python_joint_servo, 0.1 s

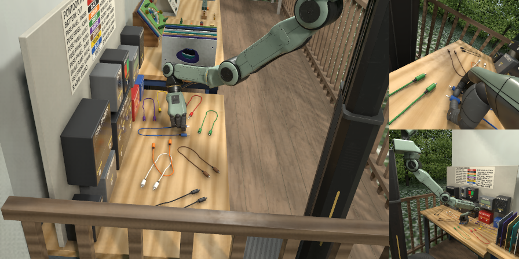R joints 25 37 41 22 -109 -127, 532 -155 16, -16 -6 -98, -29 96 -1, 0, tips 22 42 128, 24 68 130, 8 52 79, -14 50 71. Torso joints 695. Base. Camera 130 1264 964, 20 -82 -54, -96 -28 6
arm.servo_j([0.435, 0.644, 0.718, 0.379, -1.905, -2.221])
arm.gripper.move(0.000)
arm.move_thumb(0.022, 0.042, 0.128)
arm.move_index(0.024, 0.068, 0.130)
arm.move_middle(0.008, 0.052, 0.079)
arm.move_ring(-0.014, 0.050, 0.071)
torso.move(0.695)
base.move(0.000, 0.000, 0.000)

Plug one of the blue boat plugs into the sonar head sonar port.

arm.servo_j([0.431, 0.547, 0.921, 0.450, -1.958, -2.069])
arm.move_thumb(0.023, 0.047, 0.125)
arm.move_index(0.025, 0.062, 0.127)
arm.move_middle(0.008, 0.052, 0.077)
arm.move_ring(-0.014, 0.050, 0.069)
